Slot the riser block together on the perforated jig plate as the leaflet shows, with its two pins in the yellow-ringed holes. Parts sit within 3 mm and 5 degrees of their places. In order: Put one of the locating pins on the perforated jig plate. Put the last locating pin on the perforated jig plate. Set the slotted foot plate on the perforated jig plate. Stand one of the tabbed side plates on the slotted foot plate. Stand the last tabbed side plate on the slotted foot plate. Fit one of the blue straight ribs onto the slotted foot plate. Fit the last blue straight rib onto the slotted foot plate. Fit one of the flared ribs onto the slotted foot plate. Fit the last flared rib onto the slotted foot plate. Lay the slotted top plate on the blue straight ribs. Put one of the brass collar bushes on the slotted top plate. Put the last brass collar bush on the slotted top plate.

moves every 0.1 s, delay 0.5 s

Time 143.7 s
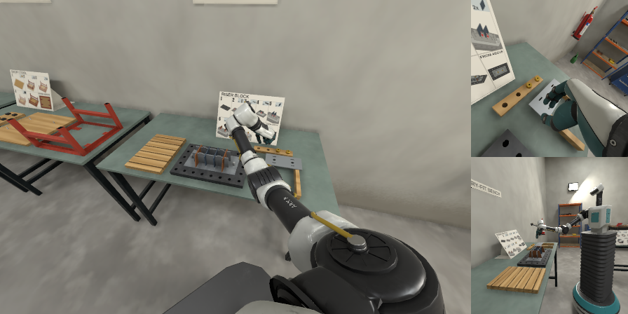C543 R539624413501598520600498506018t515530624i524563626m506563625r491540566l479539559e526599324 E468542

R514504496498484498500t500473500i500527500m500526500
R518505496497480498500t500471500i500528500m500528500
R521507495496476498500
R523507495496474498500
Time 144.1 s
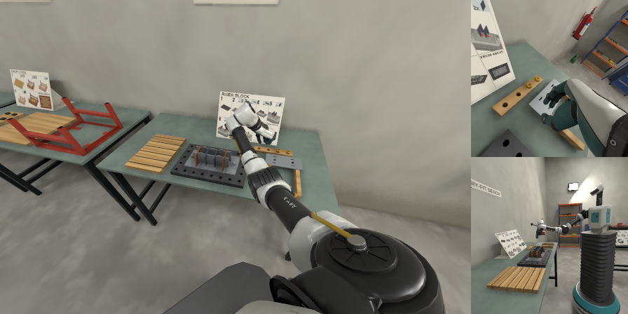C543 R540624413501598520600498506018t515530624i524563626m506563625r491540566l479539559e527599324 E468542

R523507495496473498500
R523507496497473498500
R522507496497474498500
R522508495497474497500
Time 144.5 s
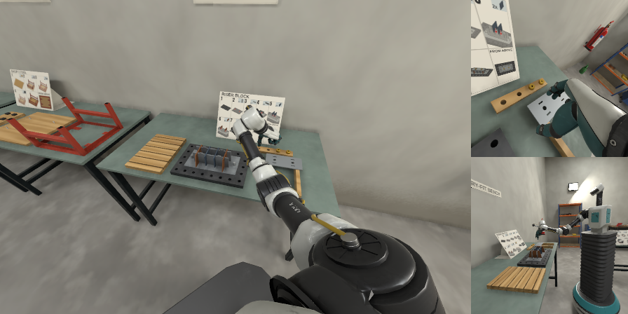C543 R546627412499599517596496529077t515501625i524593626m506593625r491540566l479539559e534605321 E468542

R522507495496474498500
R522507495496473498500
R522507495497474498500
R520510495497476498500
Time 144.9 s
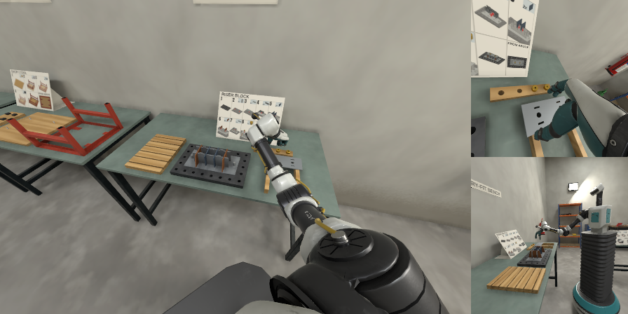C543 R555630410497599511578495562086t515496624i524597626m506597625r491540566l479539559e551610315 E468542

R518518496497479498500
R514526497498483499500
R508529498499490500500
R503524498
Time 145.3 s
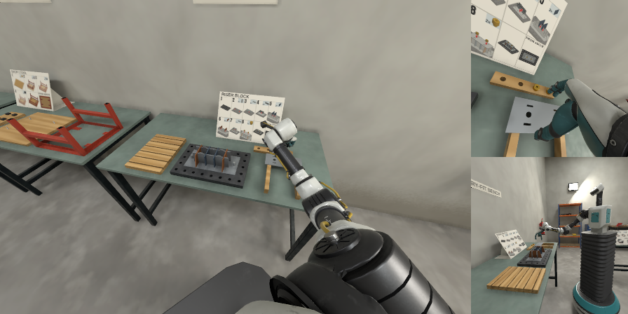C543 R564634409498600504550497587086t515496624i524597626m506597625r491540566l479539559e570609310 E468542

R500514498500499500500
hold
hold
hold
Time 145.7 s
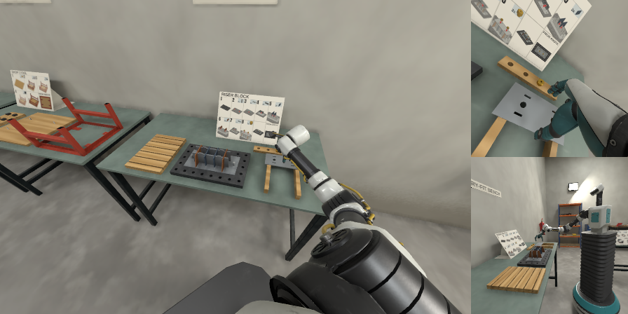C543 R570643408500600500524500597086t515496624i524597626m506597625r491540566l479539559e582604305 E468542

R498506501
R497513502500500499500
R497516502
R499513500
R499508499
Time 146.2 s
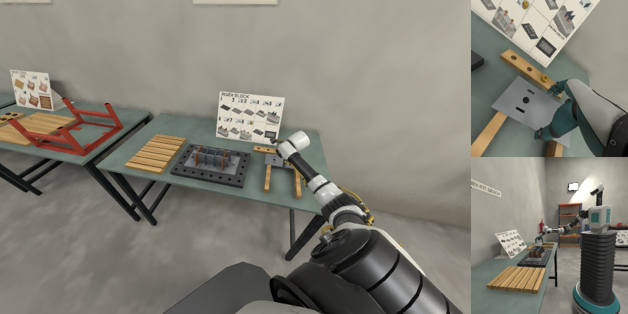C543 R571649407500600500522500597086t515496624i524597626m506597625r491540566l479539559e582606304 E468542

Rt500503500
hold
Ri499500499
Rt500504501
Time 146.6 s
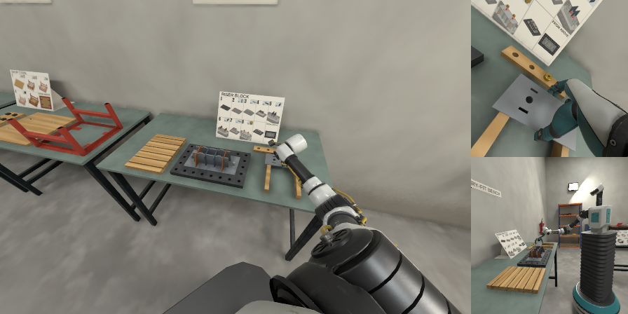C543 R570654408500600500523500597088t515494624i524597626m506597625r491540566l479539559e578608304 E468542

hold
Rt500505501i500493500m500495500
Rt500503500
Ri500498500m500499500
Rt500512502i500495501m500497500l500500499
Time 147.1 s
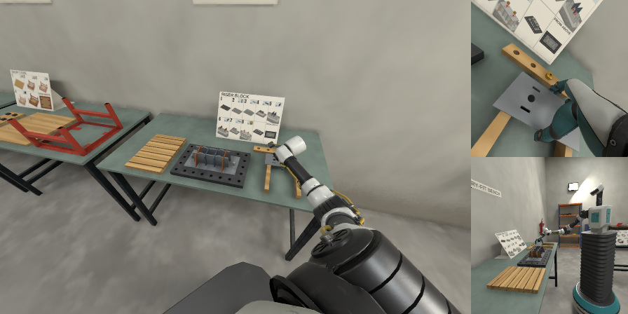C543 R570655408500600500522500597088t515494624i524597625m506597625r491540566l479539559e577609304 E468542

Rt501522502i500490501m500493500r500500498l500500497
Rt501529502i499486502m500489500r500500497l501500497
Rt501527501
Ri499485501r500500497l501501498
Rr500500497l500500498
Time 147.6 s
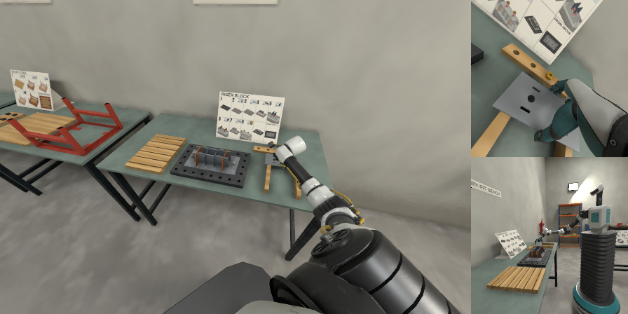C543 R570656408500600500523500597086t515494623i524595625m506595625r491540566l479539559e577609304 E468542

Rl500500498
Ri499486501r500500497l500500498
hold
Rt503526501i499489501l500500498
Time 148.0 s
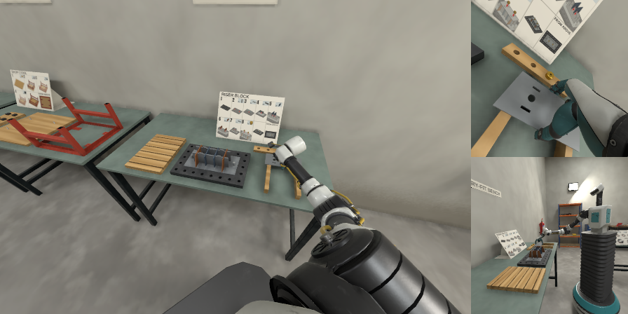C543 R570655408500600500523500597083t515497624i523595625m506594625r491540563l479539556e577609304 E468542

hold
hold
hold
hold
hold
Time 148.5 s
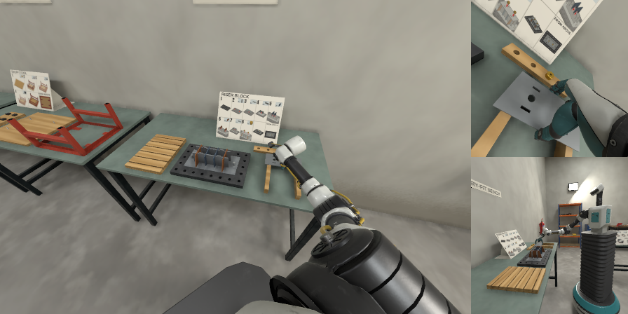C543 R570656408500600500523500597083t515496624i523595625m506594625r491540559l479540553e577609304 E468542

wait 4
R500495499
R500492499
R499482499
R499469499
R498453499
R496444499
R483445499
R469455499
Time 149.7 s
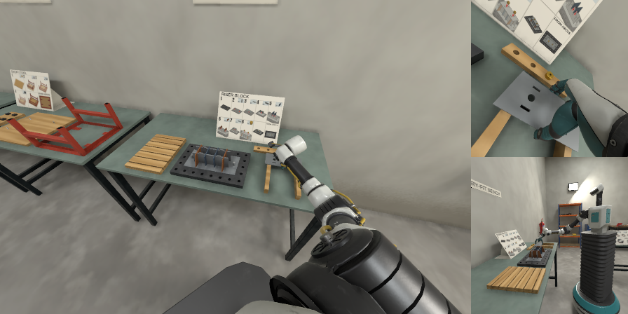C543 R570655408500600499523501597083t517497624i523596625m506594626r491540558l479539552e577609303 E468542

R453473499
R445486500
R442495500
R443496500
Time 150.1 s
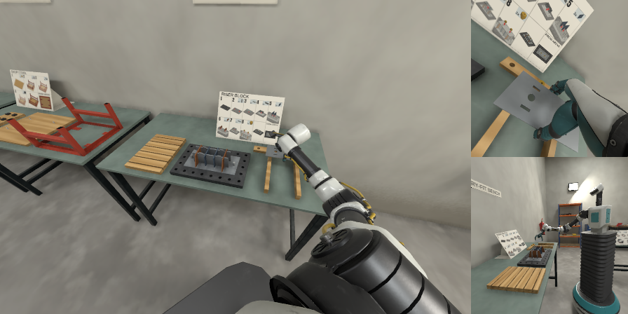C543 R569638408501600500523500597083t517497624i523596625m506594626r491540558l479539552e582603305 E468542

R443496499
R442496499
R443496499
R443496499
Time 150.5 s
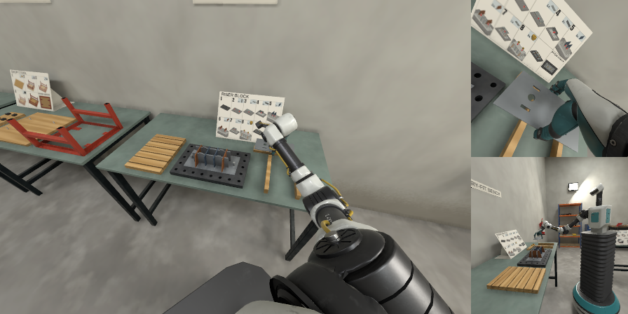C543 R551629408500600500523500597083t517497624i523596625m506594626r491540558l479539552e570607310 E468542

R443496499
R443496499
R443496499
R443496499
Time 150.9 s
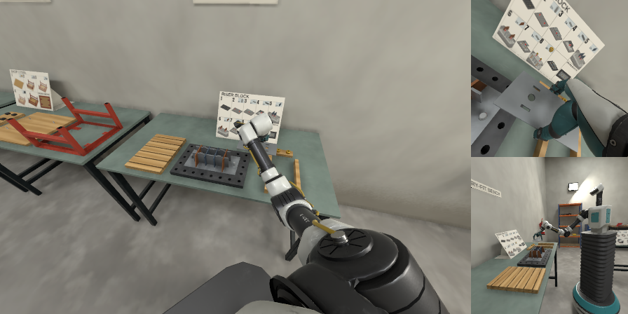C543 R528629409500600500523500597083t517497624i523596625m506594626r491540558l479539552e546613313 E468542

R444496499
R443497499
R446500499
R452503499
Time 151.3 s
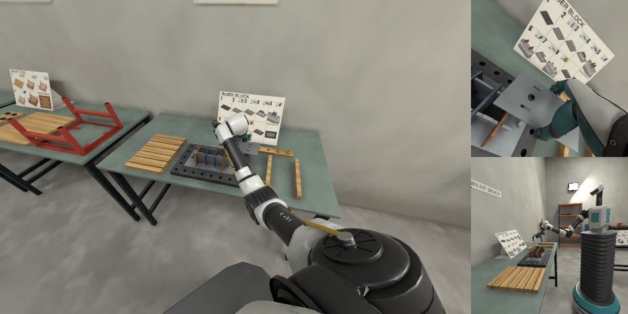C543 R506629409501600500523500597083t517497624i523596625m506594626r491540558l479539552e525611313 E468542

R468509499
R484513499
R496509498
R499501498
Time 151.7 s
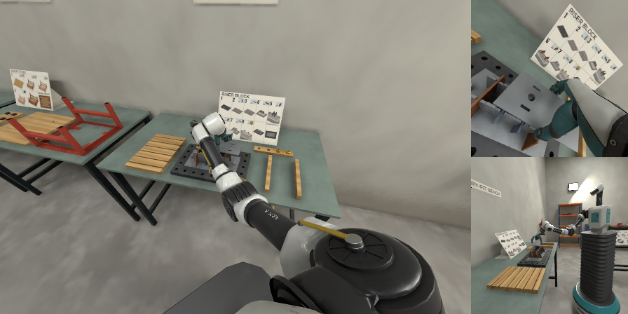C543 R483629409501600500523500597083t517497624i523596625m506594626r491540558l479539552e508604313 E468542

hold
hold
hold
hold
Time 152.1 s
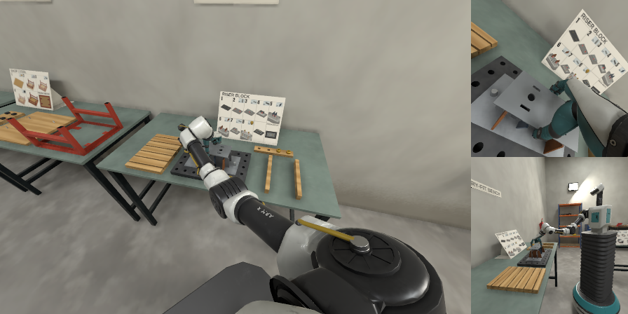C543 R472635409501600500522500597083t517497624i523596625m506594626r491540558l479539552e500599313 E468542

R500500498500499500500
R501503497500498500500
R501505497
R501502498
R500501499
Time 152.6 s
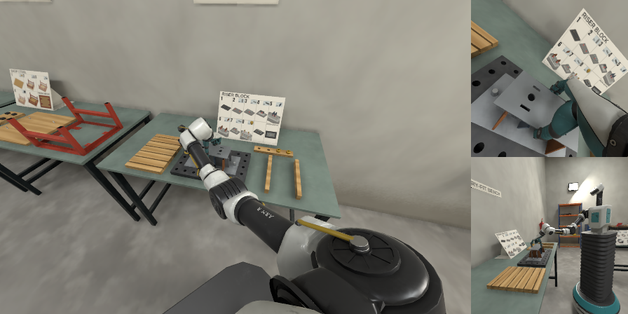C543 R471635409501600500522500597083t517497624i523596625m506594626r491540558l479539552e499599312 E468542

R500501499
hold
hold
R500500498t501519501i499491501m500492500
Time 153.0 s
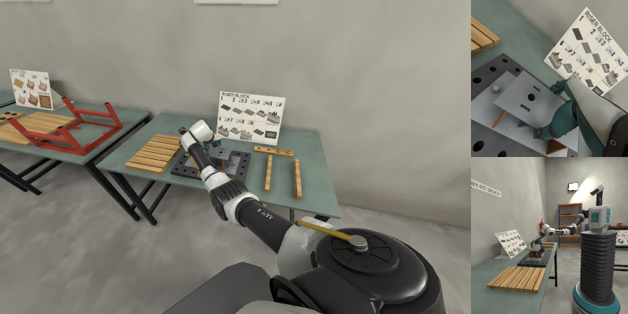C543 R472638409500600500521500598083t517497624i523596625m506594626r491540558l479539552e500600312 E468542

Rt500506501i500497501m500497500
Rt500499500i500501500m500501500
Rt500497500i500503500m500503500
Rt500496500i500505500m500505500
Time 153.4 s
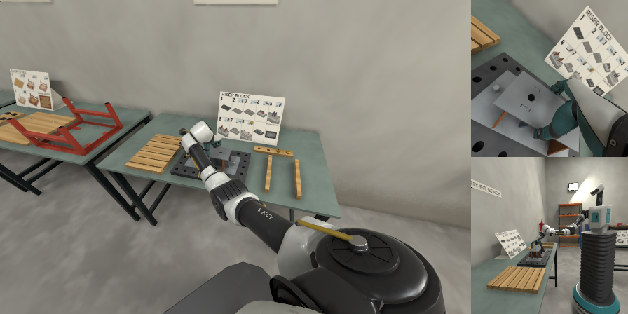C543 R472639409500600500521500598083t517497624i523596625m506594626r491540558l479539552e500600312 E468542

Rt499495499i500505500m500507500r500500502l500500503
Rt499497500r499501505l500499503
Rt499500500l500500506
Rr500500503
R500494499r500500502
R500487499r500500502l500500502
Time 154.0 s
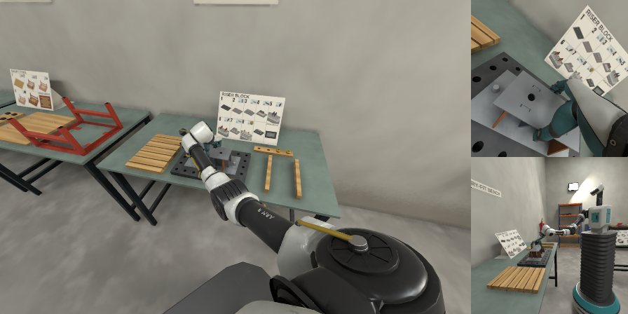C543 R472639409501600500521500598091t517493624i523600625m506598626r491540558l479539552e500600312 E468542

R500474499t499500500r500500502
R500464498
R499463498r500500501
R499471498
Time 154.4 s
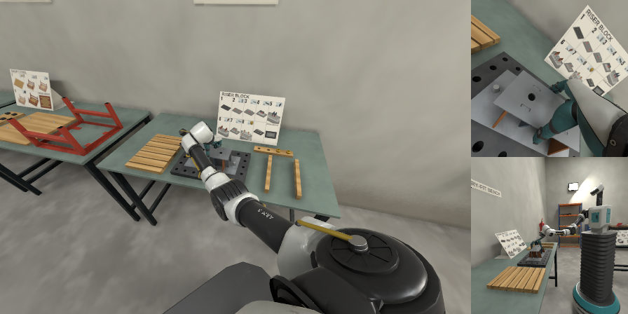C543 R472639409501600500521500598096t516490624i523603625m506603626r490540563l478539558e500600312 E468542

R500483499
R500492499
hold
hold
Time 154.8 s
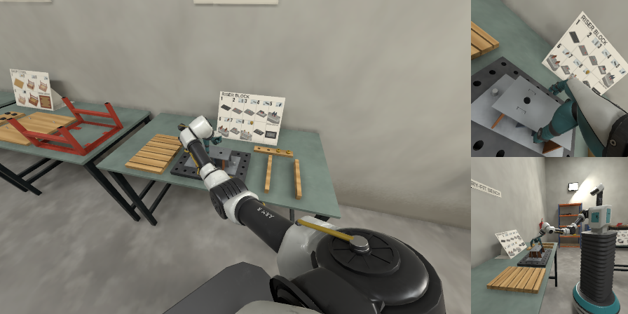C543 R472631409500600500521500598096t515491624i523603625m506603626r490540565l478539560e499599313 E468542

hold
hold
Ri499500500m500494500
Rt500499500i496501500m499471494
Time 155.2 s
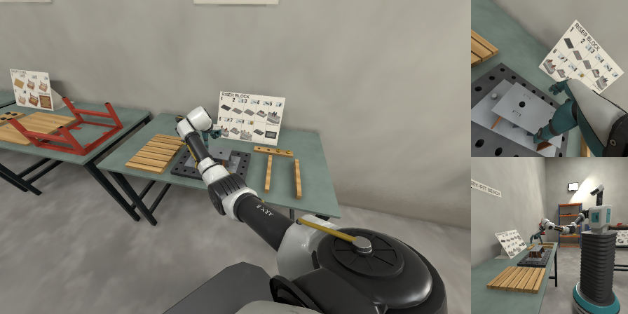C543 R472624409500600500521500598096t515491624i523603625m506603626r490540566l478539560e499596314 E468542

Rt501497499i494502499m499448472
Rt500497499i493502499m500453456
Rm503475463
Rt500499500m501493481
Rm500498493
Rm500500494
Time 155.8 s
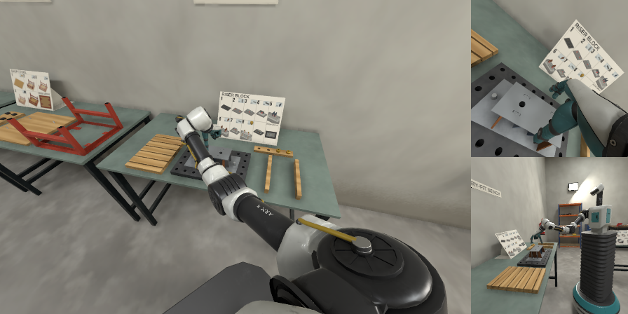C543 R472624409501600500521500598087t515490624i521604625m505581622r490540566l478539560e499596314 E468542

R502498499t500506502i500494502m500500496
R514500501502503502500t500514502i500488502
R530502504504506505500t500513501i500488501
R549505507505510507500t500510500i500489500
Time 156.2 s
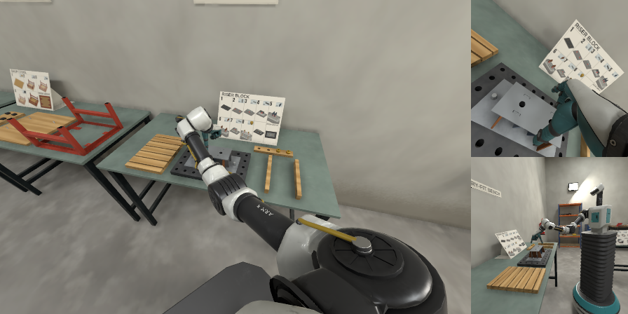C543 R472624409501600500521500598072t515488623i515606624m506544579r490540566l478539560e499596314 E468542

R562506509507513509500i500490500
R569508510507515509500i500489500
R569508510508515510500t500502498i500490500
R570507510508515510500t500508499i500496499
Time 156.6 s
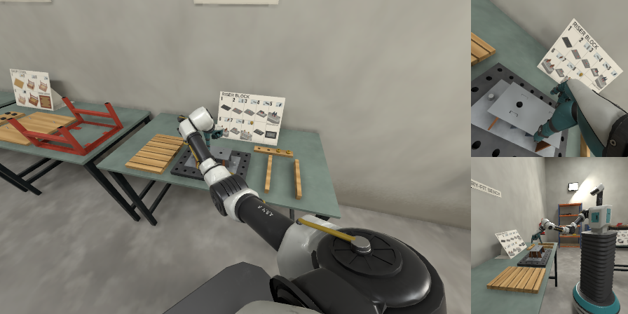C543 R475624410499600501523499597059t515496625i515596626m506544575r490540566l478539560e500597314 E468542

R570507509508515510500t500511500i500497500
R569507510508515509500t500502500i500496500
R570508510508515509500t500507500i501488499m500500498r500500498l501500498
R569508510508515510500t500501500i500498500m500500499r500501500l501500500
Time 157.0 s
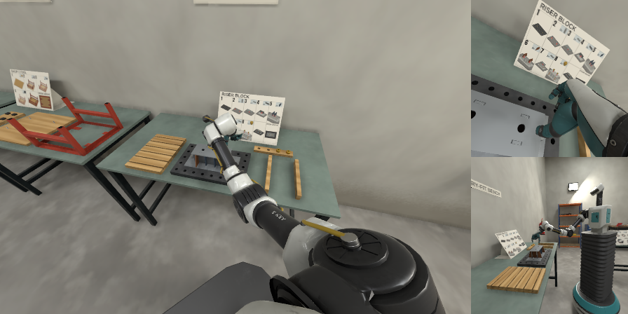C543 R499628414488599511541494591044t515504625i515582626m506544574r490540566l478539560e516608314 E468542

R570507510508515510500t501512499i501493499m500500498r500500499l500500499
R569508510508515510500t500501500i499506500m500500501r500500501l500500501
R569508510508515510500
R568509509507515509500
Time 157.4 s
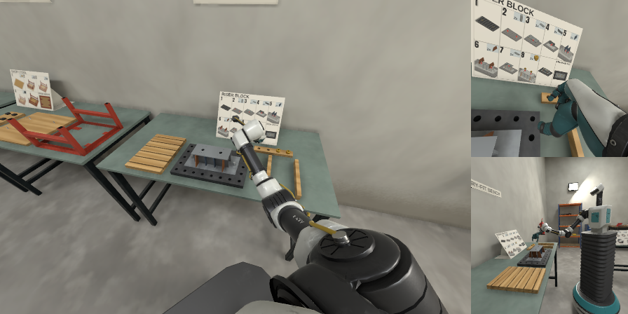C543 R527631420478594526560492580033t515512624i515576625m506544574r490540566l478539560e539614313 E468542

R567510509507515509500
R558518508507513508500
R546526506506511506500
R526529503504507504500
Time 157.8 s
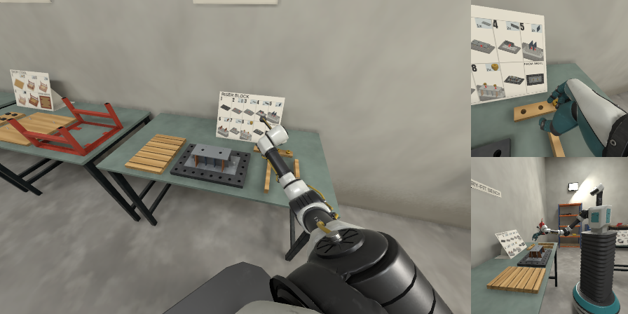C543 R555635425472587541576494565025t516518624i515573625m506543573r490540565l479539559e560612310 E468542

R510525500
R501515499
hold
hold
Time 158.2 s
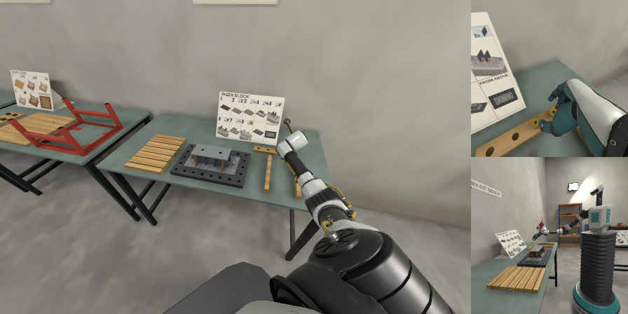C543 R580642430470579554587499549029t515516624i515577625m506543574r490540566l479539560e572607310 E468542

R499498498
hold
hold
hold
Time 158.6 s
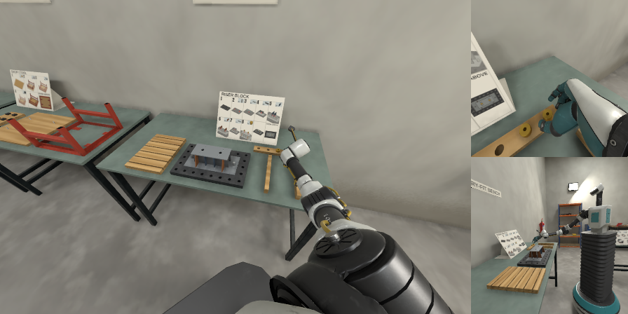C543 R585651431471577557589500545029t515516624i515577625m506543574r490540566l479539560e569608311 E468542

R498497498
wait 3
R500504498t500506500i500496500
R500510498
R500513497t500505500i500496500
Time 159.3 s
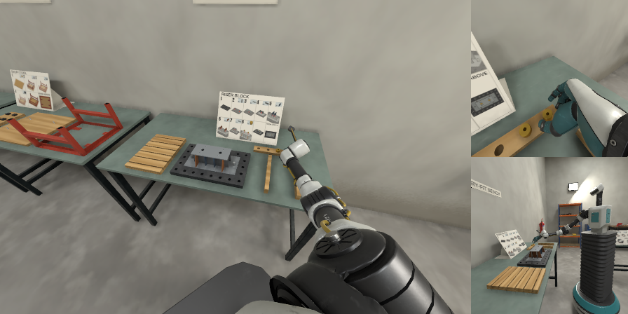C543 R585651431471577557589500545029t515516624i515577625m506543574r490540566l479539560e569608311 E468542

R500511497t500504500i500496500
R500506497t500504500i500496500
Rt500504500i500496500
Rt500504500i500496500
Rt500504500i500496500
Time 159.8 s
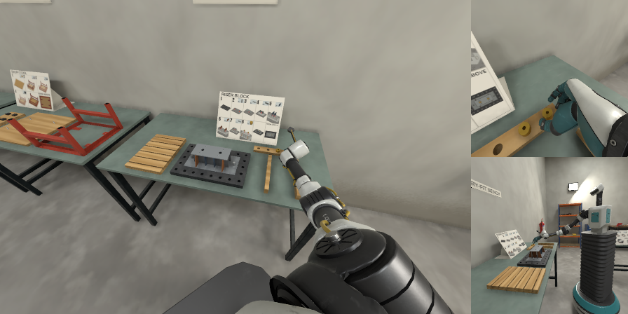C543 R585653431471577557589500545024t515520624i515574625m506543574r490540566l479539560e567608311 E468542

Rt500505500i500496500
Rt500505500i500496500
Rt499500500i500498500
Rt500504499i501496499l500500499
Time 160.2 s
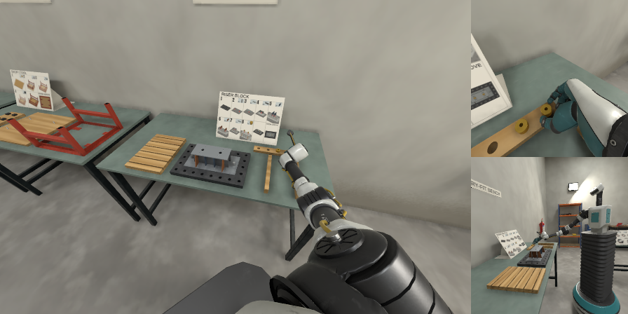C543 R585656430471577557589500545017t515525625i515570625m506543574r490540566l479539560e566609311 E468542

Rt500509497i501491498m500500497r500500497l500500497
Rt501513496i501488497l501500497
Rm500500497r500500497
Rt501513497i502488497m500500497r500500497l501501498
Rm500500497l500500498
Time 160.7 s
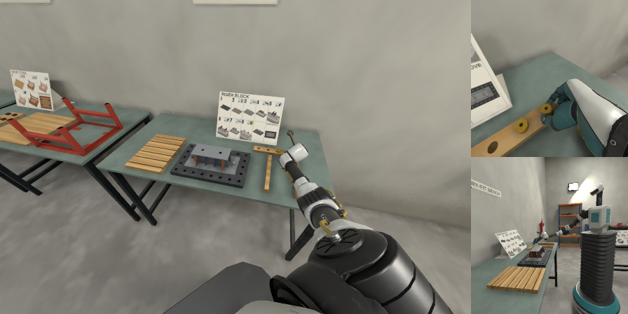C543 R585656430471577557589500545012t515529625i515567626m506543574r490540566l479539560e566609311 E468542

Rm500500497r500500497l500500498
Rm500500497r500500497l500500498
R501497499
Rm500500497r500501498l500501498
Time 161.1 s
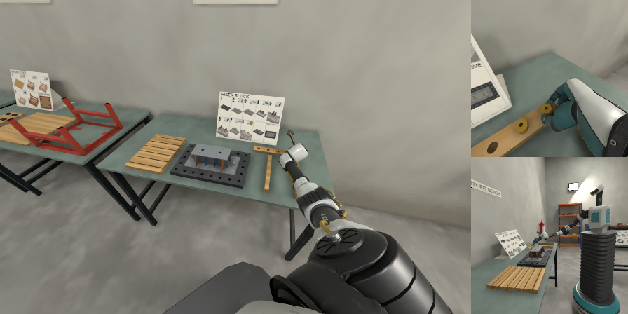C543 R585656430471577557589500545009t515530624i515566625m506544571r490540563l479539557e566609311 E468542

hold
hold
R500488499t502513496m500501498r499501499l500501499
R500476499
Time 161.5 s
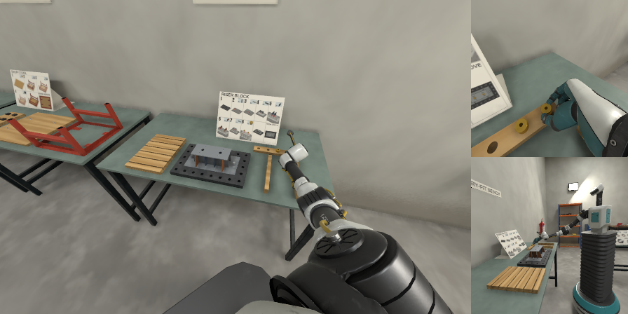C543 R585656430471577557589500545009t515530624i516566625m506544567r490540559l479540554e566609311 E468542

R500460499500500499500
R499450498r500501499
R496443497
R490442497500499500500
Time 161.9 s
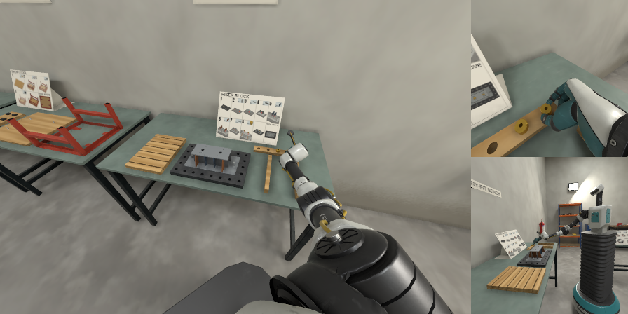C543 R585656430471577557589500545010t515530625i516565625m506544564r490541558l479541552e566608312 E468542

R474452495500497500500
R457466493500495500500
R444483491500493500500
R439492490500492500500
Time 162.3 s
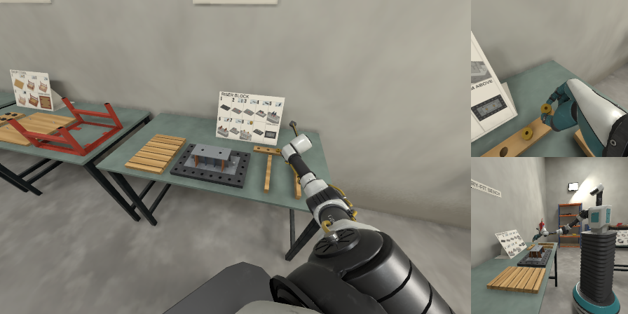C543 R585641430472577557589500545010t516530624i516566625m506545563r490542557l478541551e572606310 E468542

R437497490500492501500
R437498490500492501500
R438499490500492500500
R437498489500492500500
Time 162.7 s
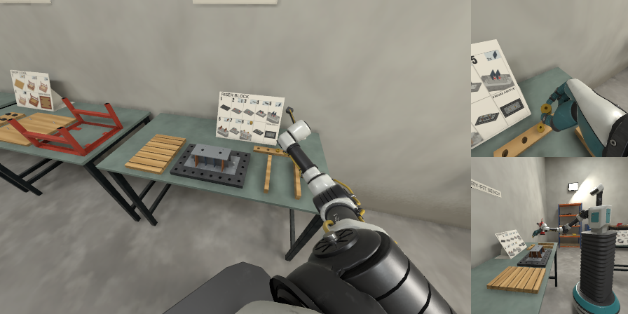C543 R573624428469577556587499549010t516530624i516566625m506545563r490542556l478541551e577604310 E468542

R437498489500492500500
R437498490500492500500
R438499490500492500500
R439498490500492501500
